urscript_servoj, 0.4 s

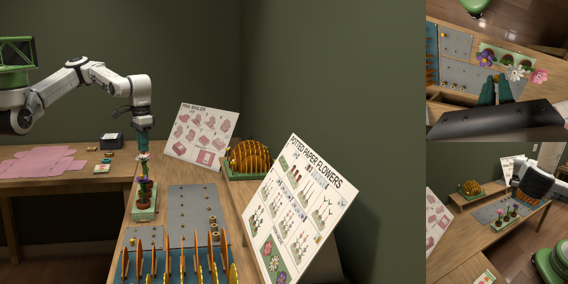R joints -4 107 85 130 74 82 92, 576 -335 1030, 0 0 -100, 62 79 0, 13. Torso joints 374. Base. Camera -579 -1016 1445, 90 32 -29, 33 -94 -1
servoj([-0.0785, 1.8686, 1.4876, 2.2764, 1.2902, 1.4363, 1.6134])
rq_move(220)
set_torso([0.374])
set_base([0.000, 0.000, 0.0000])

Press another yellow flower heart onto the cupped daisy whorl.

servoj([-0.1666, 1.8454, 1.5021, 2.2540, 1.3141, 1.4504, 1.7229])
rq_move(238)
